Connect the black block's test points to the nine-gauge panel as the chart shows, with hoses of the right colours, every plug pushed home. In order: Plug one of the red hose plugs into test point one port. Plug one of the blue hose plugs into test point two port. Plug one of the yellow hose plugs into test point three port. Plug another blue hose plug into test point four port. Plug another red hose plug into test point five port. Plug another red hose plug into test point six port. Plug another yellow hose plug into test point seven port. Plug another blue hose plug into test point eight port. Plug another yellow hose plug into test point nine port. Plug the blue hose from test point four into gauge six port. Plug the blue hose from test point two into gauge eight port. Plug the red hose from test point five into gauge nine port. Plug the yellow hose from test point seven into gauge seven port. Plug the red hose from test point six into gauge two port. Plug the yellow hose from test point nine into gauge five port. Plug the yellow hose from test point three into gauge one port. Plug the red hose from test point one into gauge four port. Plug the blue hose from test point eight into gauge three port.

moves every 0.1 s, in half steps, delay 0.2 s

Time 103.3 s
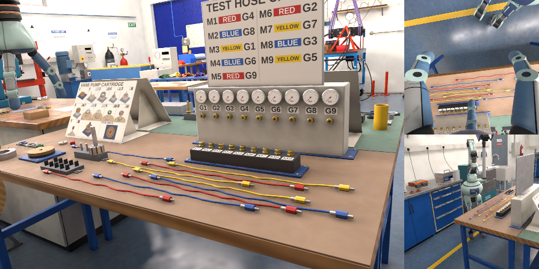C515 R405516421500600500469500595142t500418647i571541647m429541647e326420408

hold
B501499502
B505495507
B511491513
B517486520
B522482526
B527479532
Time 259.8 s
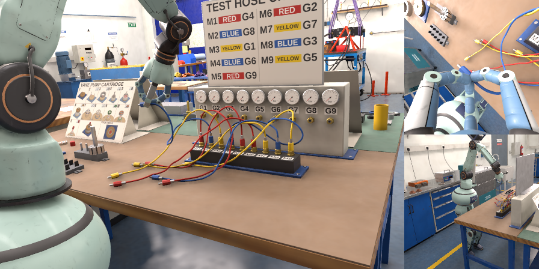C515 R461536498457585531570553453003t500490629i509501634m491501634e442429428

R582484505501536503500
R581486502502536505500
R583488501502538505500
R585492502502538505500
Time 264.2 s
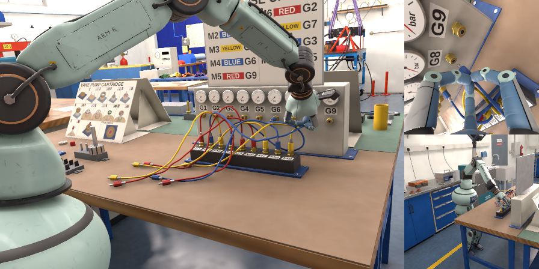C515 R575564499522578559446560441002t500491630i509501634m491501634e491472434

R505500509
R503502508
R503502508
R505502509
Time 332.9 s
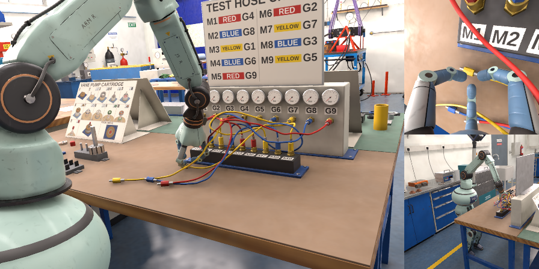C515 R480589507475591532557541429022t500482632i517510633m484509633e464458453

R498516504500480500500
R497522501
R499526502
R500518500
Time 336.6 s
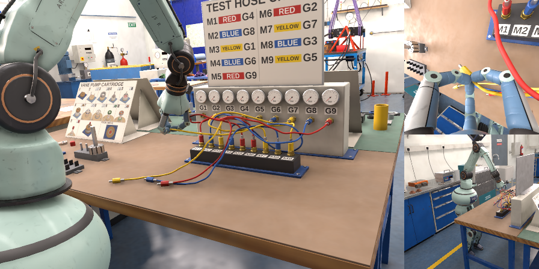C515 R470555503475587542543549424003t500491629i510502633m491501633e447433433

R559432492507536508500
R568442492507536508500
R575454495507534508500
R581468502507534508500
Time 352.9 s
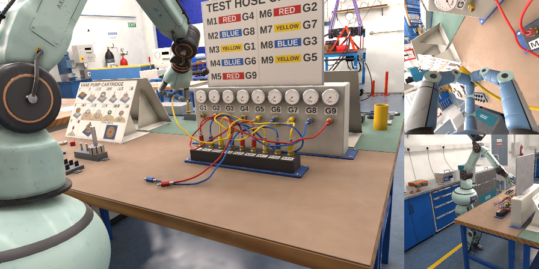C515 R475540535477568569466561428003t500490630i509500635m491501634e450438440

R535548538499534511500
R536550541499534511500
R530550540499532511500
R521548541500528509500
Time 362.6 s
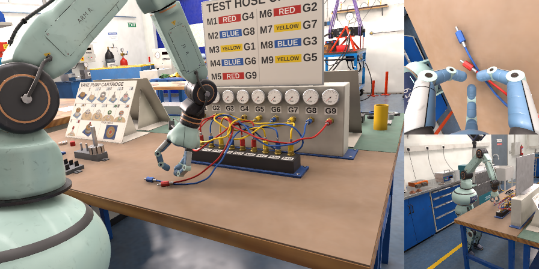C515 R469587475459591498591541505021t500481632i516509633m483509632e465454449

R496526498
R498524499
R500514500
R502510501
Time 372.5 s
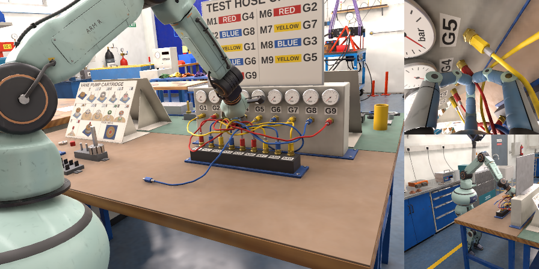C515 R528564538520565574446570453003t500492629i511505632m492503634e471462451

R496504505
hold
hold
hold
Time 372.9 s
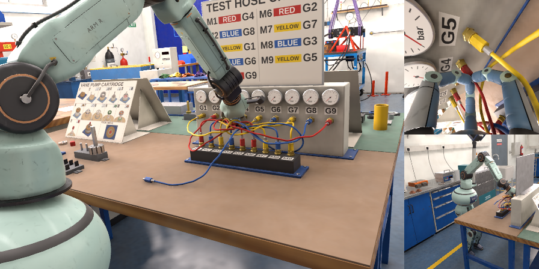C515 R528564538520564574446570453003t500491630i511503633m492501634e471461451

Rt500501500i491498495m509498494
Rt500495502i499503498m499504497
Rt500491503i505506500m493507499
Rt500491503i505507500m492508499
Rt500491504i505507500m492507500
Rt500491505i504504500m496503500
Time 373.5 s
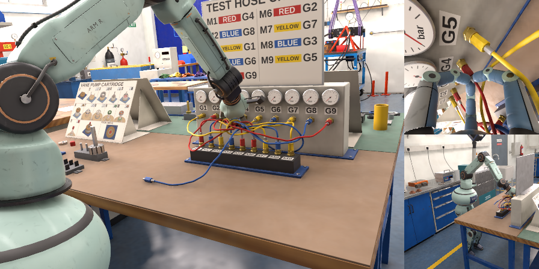C515 R528564538519564574446570453013t500487629i514507632m487506632e471461451

Rt500492505i503503500m499501500
Rt500497502
Ri501501501
R501496498t500502500i500500501
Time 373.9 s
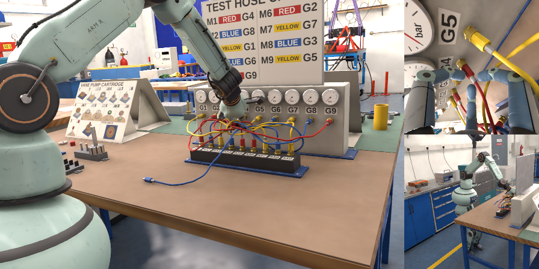C515 R528565539519564574447570453025t500478634i517511632m484509632e471462451

R499478488t500503499i500499501
R497454474500498500500
R488432459499490497500t500502499i500498500
R474422452496482494500i499499500
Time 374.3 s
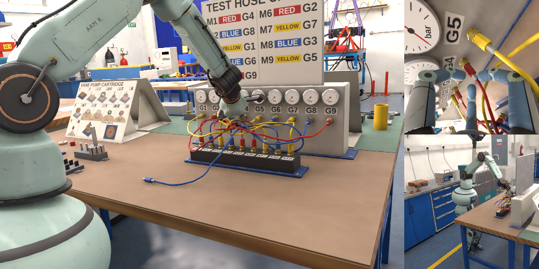C515 R527560536519564574447570453023t500481633i517511633m484509632e470458449

R455428450493474492500i499499500
R442438453491468491500
R437448455491464491500
R436458457490464493500
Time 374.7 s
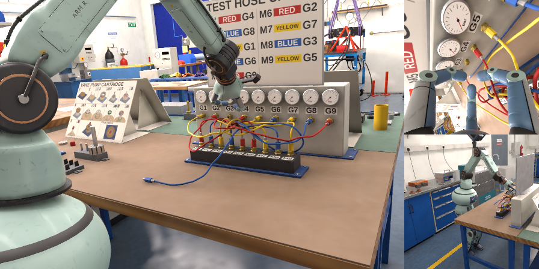C515 R518544526510566574461571442021t500482633i516509633m484509632e462444439

R438470458488464492500
R441480457489464490500
R443494456491464491500
R447504453491464491500
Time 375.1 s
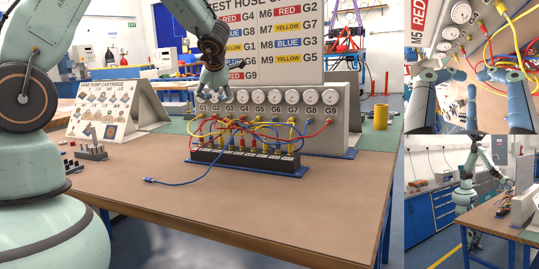C515 R505537516496571570482568429021t500482633i516509633m484509632e455436432

R449514454491464491500
R450522455491464491500
R452528456491466491500
R455530455491466491500
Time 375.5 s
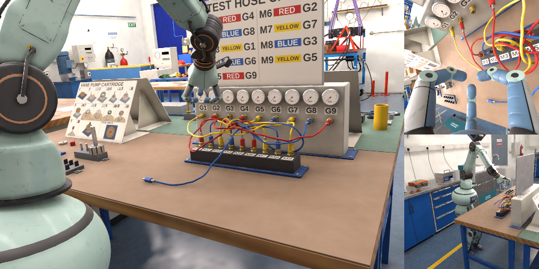C515 R493540506484576563506564424021t500482633i516509633m484509632e452433428

R458536457491464491500
R462540458491464491500
R464544459491466491500
R460546457491466491500
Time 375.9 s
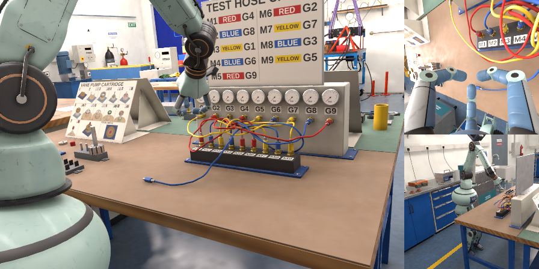C515 R484548497475581552531558425021t500482633i516509633m484509632e451433428

R457548456489466490500
R457548454489466490500
R455554455491466491500
R450562459491466491500
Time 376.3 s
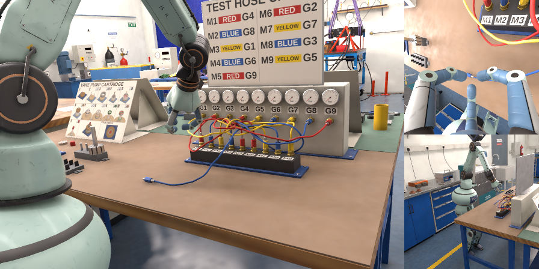C515 R475558486469587539553550432021t500482633i516509633m484509632e452434430

R448568469491470491500
R451570482493474492500
R462564496495482496500
R473552505497492497500
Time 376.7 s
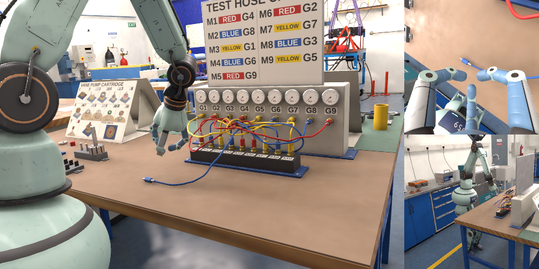C515 R464573479467591527571542443021t500482633i516509633m484509632e454438436

R486530507
R495508502500500500500
hold
hold
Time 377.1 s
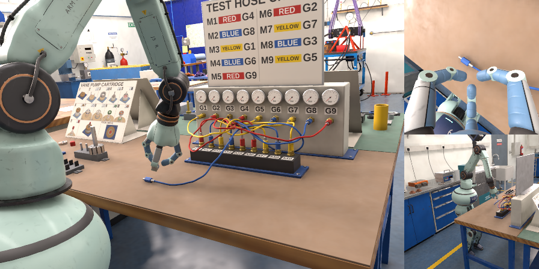C515 R460580480467591524573541445021t500482633i516509633m484509632e456442441

R487518509
R475536517500498500500
R471542520
R476540518500498500500
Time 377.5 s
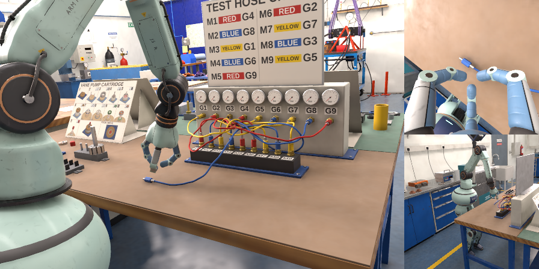C515 R457584482467591524574541446021t500482633i516509633m484509632e457445445

R484534510
R491530505
R496526500
R499524497
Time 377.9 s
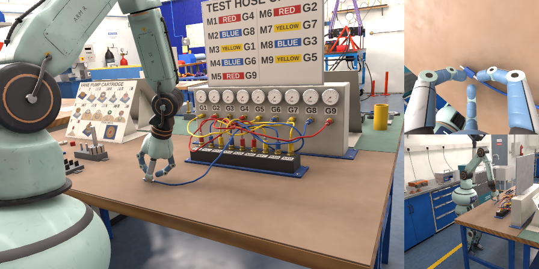C515 R453591484467591524574541447021t500482633i516509633m484509632e458451451

R501514498
R501510498
hold
Rt500502502
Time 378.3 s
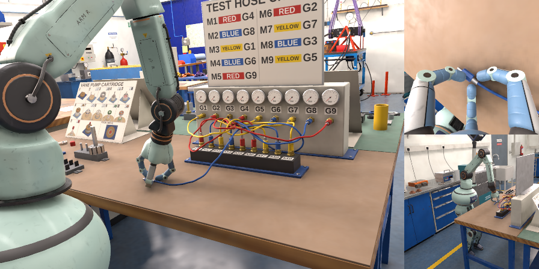C515 R453594484467591524574541447022t500480631i516509633m484509632e459452452

Rt500503502i495497500m504498501
hold
Rm504498500
Ri495497500m505497500
Ri495497500m505497500
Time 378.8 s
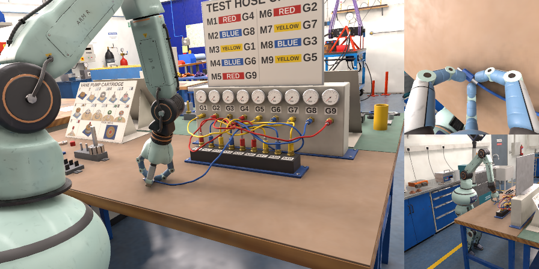C515 R453594484466591524574541447016t500481631i512507633m487507633e460452452

Ri495497500
Rt500500501i497499498m502499498
Rt500502499i494497495m505497495
Rt500505498i491495492m509496493
Rt500506498i490495492m509495493
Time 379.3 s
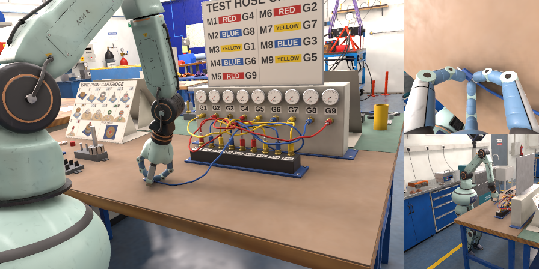C515 R453594484467591524574541447013t500480631i510505634m490505633e460452452

R500506500
R498496499
R498482499
R497468501
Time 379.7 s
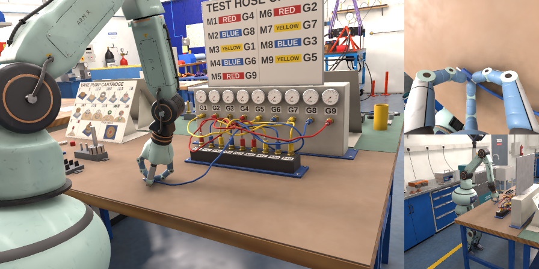C515 R453594484467591524574541447009t500483629i510504633m490504632e459452452

R498462499
R498458499
R500462500m509498494
R500476500t500503500i489496493m511497493
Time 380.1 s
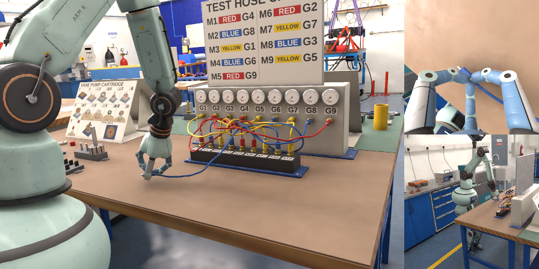C515 R453587484467591524574541447008t500485629i509503632m490503632e456446447

hold
hold
Rt500503500m511496493
R500496500i488496492m512496493
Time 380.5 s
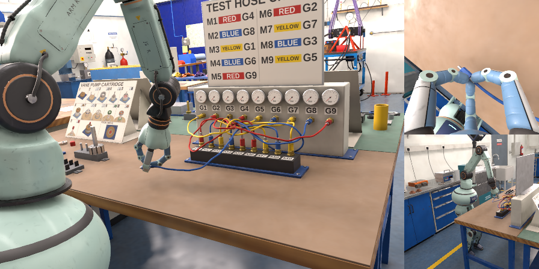C515 R453583484467591524574541447007t500486629i509503633m490503632e454444445

R502470501502504501500
R504438502501508503500t500502500
R507418503501518507500i487497492m512497492
R512410508502526510500m513497492
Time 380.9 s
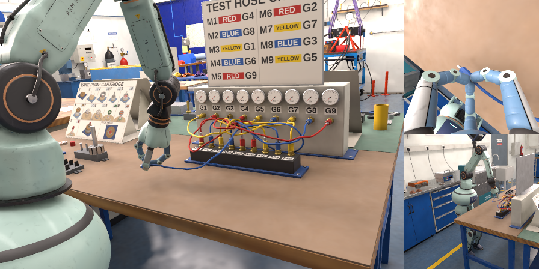C515 R453578484467591525573542445004t500489629i509501633m490502633e451439441

R517408515504530511500i487496492
R521408521504532511500t500501501
R528420526503534512500m513497492
R532430530505534513500t500502500i486497491
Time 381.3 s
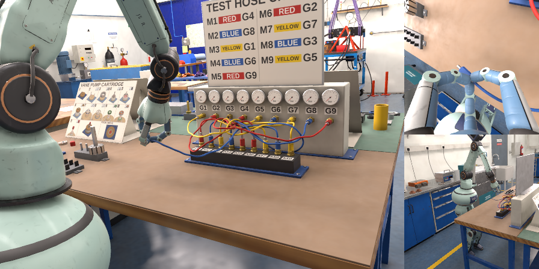C515 R456558487467588534558547433003t500489629i509501634m490501633e443430428

R537438535505534513500i486496491m514497491
R538446537504532511500
R541454539504532511500
R547460542506534511500
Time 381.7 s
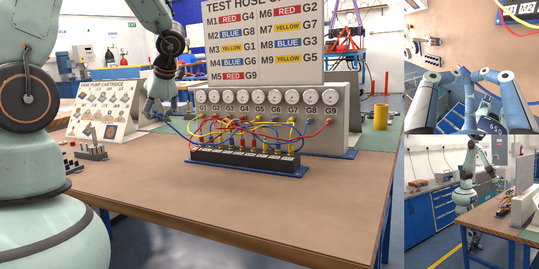C515 R463543494469584544534554423003t500490629i509501634m490501634e440427423

R551468543505534513500t500502499
R551472543503534512500
R554480545504534511500
R554490545505534509500
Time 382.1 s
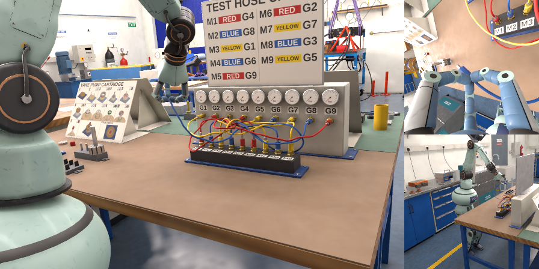C515 R474535503474580554509558419003t500490629i509501634m490501634e442428424

R557506544504534511500
R559518545506534511500
R559528543506534511500
R558534538505534509500
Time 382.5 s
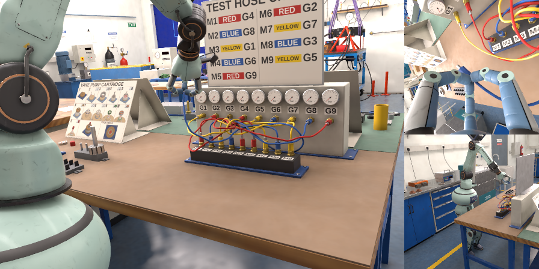C515 R486533513482577562483559421003t500490629i509501634m490501634e448432430

R552542535505534509500
R552550535504534511500
R552554540504534511500
R552558544505534509500
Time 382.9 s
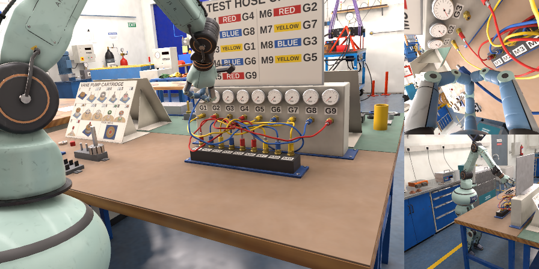C515 R499542522492574567459559430003t500490629i509501634m490501634e456439437

R542554542503528508500
R531550538504522506500
R520544538503518503500
R512542536503516503500
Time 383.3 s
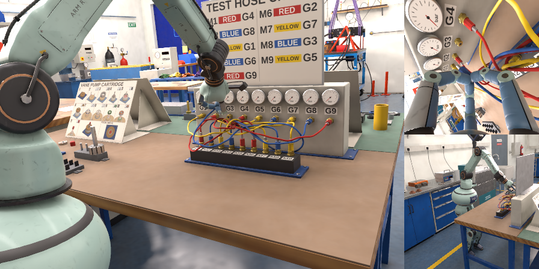C515 R509553531502572570440557443003t500490629i509501634m490501634e463449445

R506540536
R503536532
R501524522
hold
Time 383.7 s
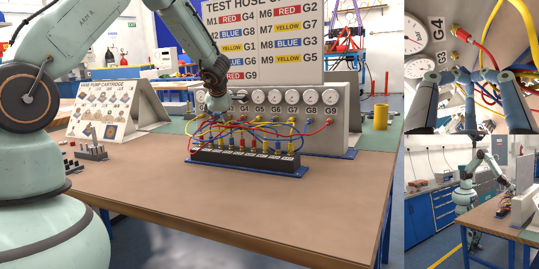C515 R512562538506571570434556449003t500490629i509500634m491501634e466456451

hold
R497502501500500500500
hold
hold
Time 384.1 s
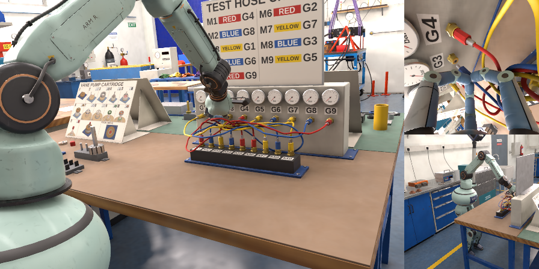C515 R512563540507571570434556449003t500490629i509500634m491501634e466457452

R503504508498498504500
R508506512494498504500
R508506512494498504500
R502506510
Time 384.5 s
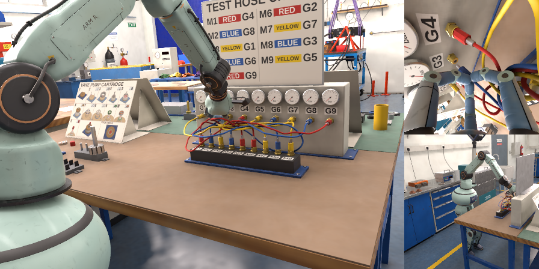C515 R513564541505572569433554448003t500490629i509500634m491501634e466459452

R500506509
R500504509
R504504511
R506502511
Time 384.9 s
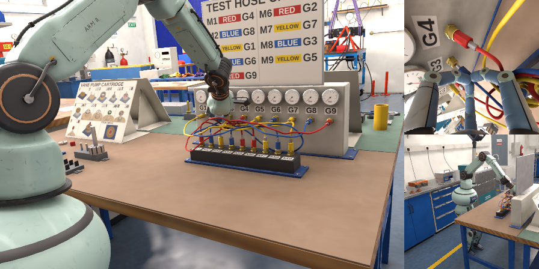C515 R513565543504574567433552447003t500490629i509501634m491501634e467460454

hold
Rm514496491
hold
hold
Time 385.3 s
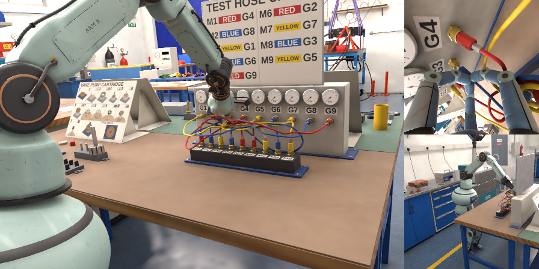C515 R514565544504574567433552447003t500490629i509501634m491501634e467461454

R497502497
R493502492
R493504497i485496490
R495506502
R497504505
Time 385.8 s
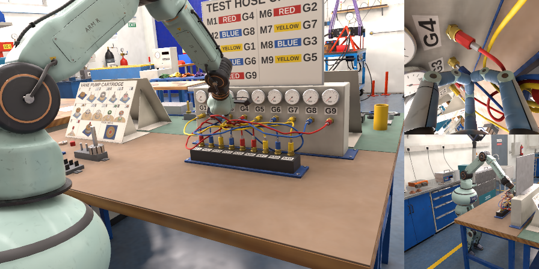C515 R513565543504574567433552447003t500490629i509500634m491500634e467460454

R501502507t500503499
R502502510
R502502510
R502502510
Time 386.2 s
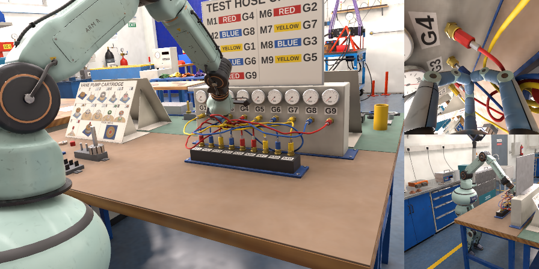C515 R513565543504574567433552446002t500490629i509500634m491501634e467461454

Rm514496490
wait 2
R498504504
R496504498
R497502497
